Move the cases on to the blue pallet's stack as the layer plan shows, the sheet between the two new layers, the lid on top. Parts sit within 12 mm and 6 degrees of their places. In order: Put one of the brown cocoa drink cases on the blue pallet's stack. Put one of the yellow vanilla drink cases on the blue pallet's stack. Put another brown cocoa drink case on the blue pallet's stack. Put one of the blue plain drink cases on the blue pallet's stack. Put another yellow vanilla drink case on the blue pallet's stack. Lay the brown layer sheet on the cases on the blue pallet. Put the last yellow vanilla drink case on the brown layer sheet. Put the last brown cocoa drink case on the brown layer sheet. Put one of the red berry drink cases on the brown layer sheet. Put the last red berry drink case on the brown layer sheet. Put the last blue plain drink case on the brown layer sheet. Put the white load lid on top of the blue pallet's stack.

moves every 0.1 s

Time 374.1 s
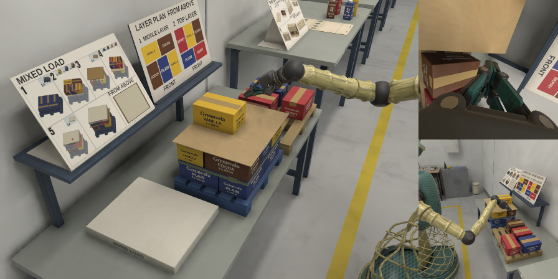C535 R541696619432563538445422530000e690699624

R479517548495500492500e486475507
R477522543495499492500e481482498
R473525540496500492500e475482492
R471528537496500492500e469481487
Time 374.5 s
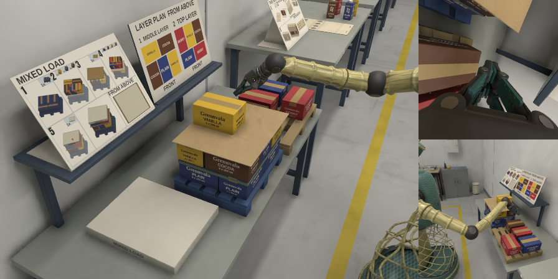C535 R531705639441574533436432536000e682689625

R471528534496500492500e467480483
R474527533496500493500e465479481
R482521525498500495500
R489512515499500497500
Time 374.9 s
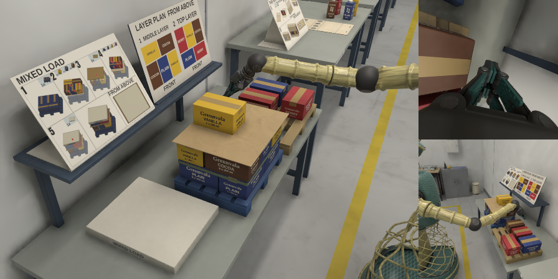C535 R521716653449581528429442540000e669680618

R495505507
hold
hold
hold
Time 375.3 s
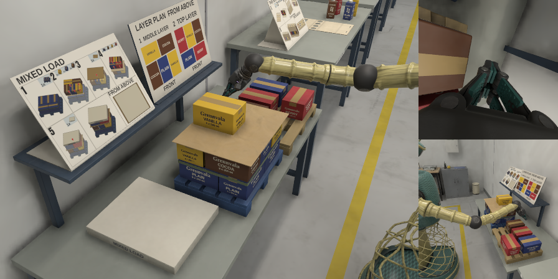C535 R519717655450582528428443540000e666679616

R502507500
R503514501
R503517501
R501516500
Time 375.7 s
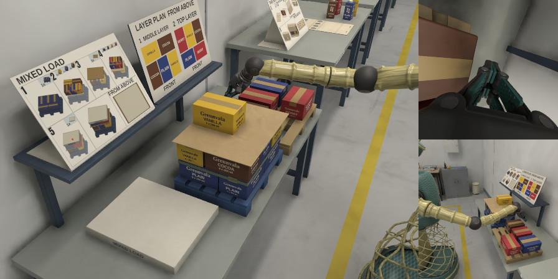C535 R520722655450582528428443540000e667681616

R500515499
R502514498
R508509496e509512502
R515504493e517516507
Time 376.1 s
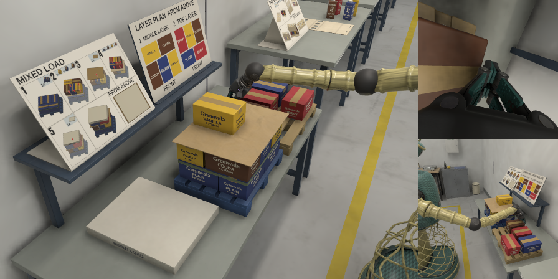C535 R521727654450582528429442540000e669684616

R524501487e526519513
R530501482e532521516
R535502480e535523516
R537502479e536522515
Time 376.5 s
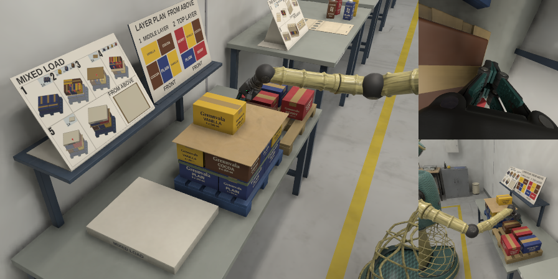C535 R533727647449581528429442540000e682692622

R536502480e534519513
R535502481e531516511
R535503480e531515510
R535503479e530514509
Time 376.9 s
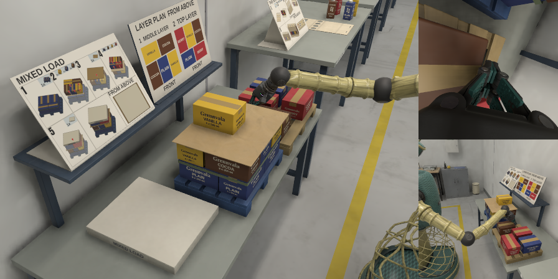C535 R548726639449581528429441539000e696699627

R536505479e529514507
R534506481e528513506
R527506485e522510504
R518506490e514507502
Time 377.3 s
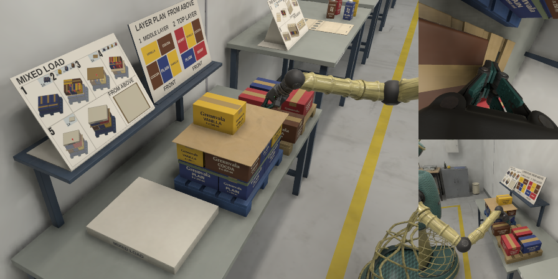C535 R562726632449581528429442539000e707704630

R509506494
hold
hold
R501499499
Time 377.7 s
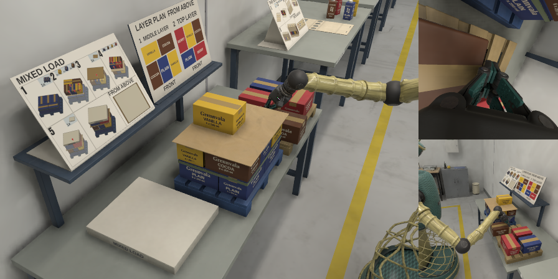C535 R563726631449581528429442539000e709705631

R501490499
R505481497501500502500
R511476493503500505500e512501505
R525478486505500508500e527509505
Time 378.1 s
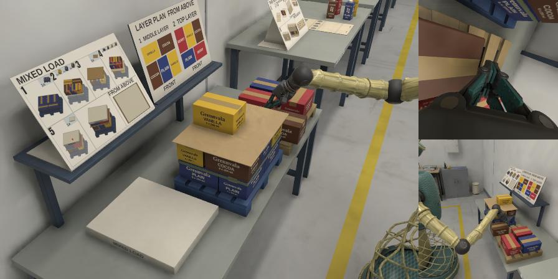C535 R567719628446578530431438538000e711704633

R536479479506500511540e540513505
R543479476507500514540e548514505
R545480475508500515540e550515503
R546484474508500515540e550516500
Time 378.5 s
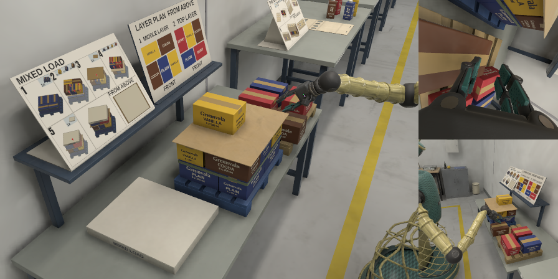C535 R583711619433565537444424531040e730709635

R546488474508500514540e550516497
R545493474508500515540e551517493
R543499476508500515534e553518489
R538513480509500516500e554521482
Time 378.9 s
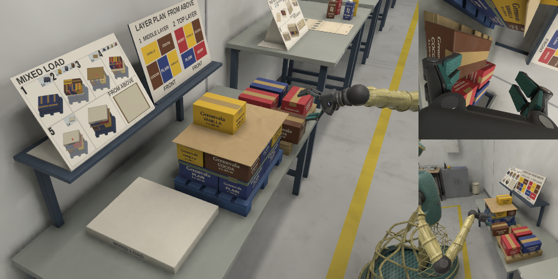C535 R604708608420541544464409520112e752717632

R530526485509500516500e554524475
R520540489509500517500e549529468
R511546493509501517500e539530463
R504551495509500516500e530531460
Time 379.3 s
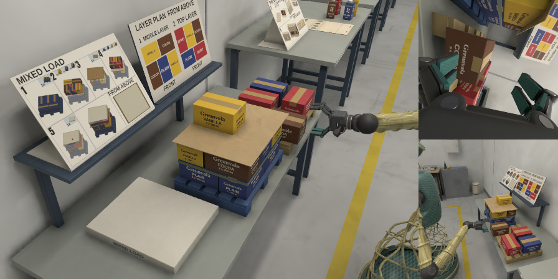C535 R612724604414515548487401508112e772728620

R500549496508500514500e521528461
R500540498506500510500e513521469
R500525499504500506500e508513480
R501513499
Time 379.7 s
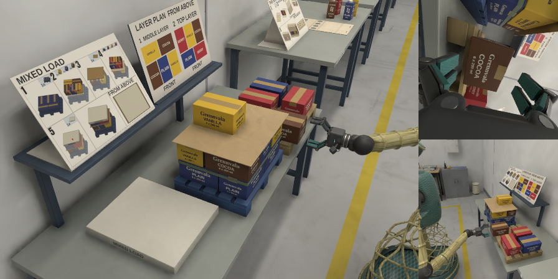C535 R612739603413500549500400500112e778736607

hold
R500501500500500500500
hold
R499500501
R494499504
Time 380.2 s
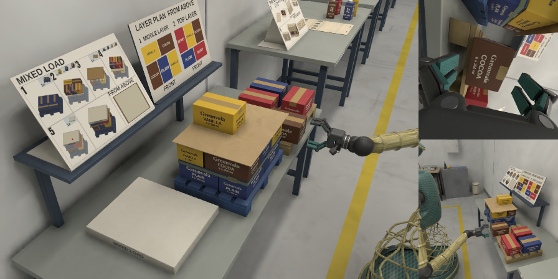C535 R612739603413500549500400500112e778737606

R489500508500499500500
R482500512
R478499514e482501504
R480499512e483501502
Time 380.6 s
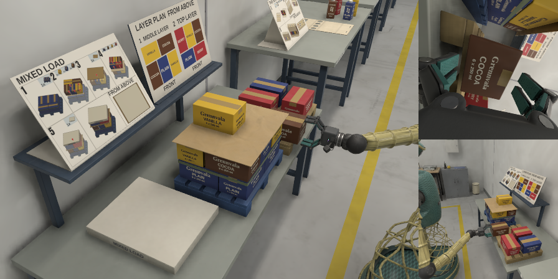C535 R605739608412500548500400500112e772737608

R486500509e488500502
R493500505
hold
R500500499
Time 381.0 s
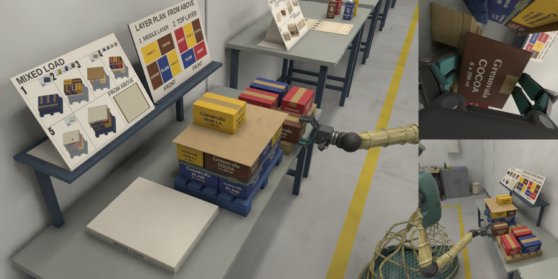C535 R601739611412500548500400500112e769737609

R500500499500500500460
R500500500500500500460
R500500500500500500460
hold
hold
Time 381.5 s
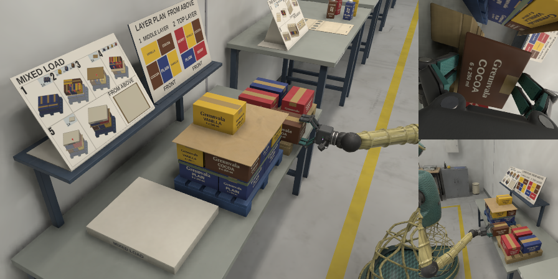C535 R601739610412500548500400500112e769737609

hold
R500500500500500500460
hold
R498499501
R498496500
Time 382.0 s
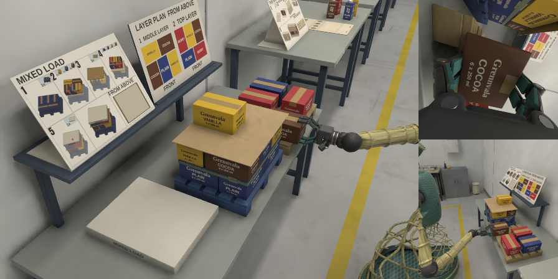C535 R602739610412500548500400500092e769737609

R499491499
R499484499
R501479499
R501479500e502499501
